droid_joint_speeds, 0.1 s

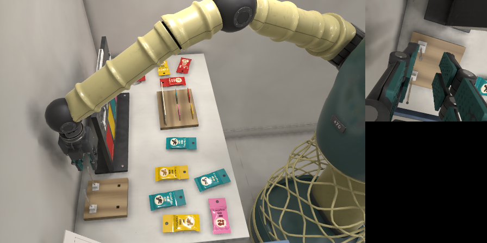R joints 120 -5 5 58 -7 -64 111, 971 -133 182, -1 -9 -100, -98 19 0, 30. Torso joints 604. Base. Camera 836 439 951, -19 -63 -75, -96 28 0

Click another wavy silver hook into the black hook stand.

[-0.17, 0.04, -0.02, -0.01, -0.04, 0.18, -0.19, 0.73, 0.001, 0.000, 0.000, 0.00]
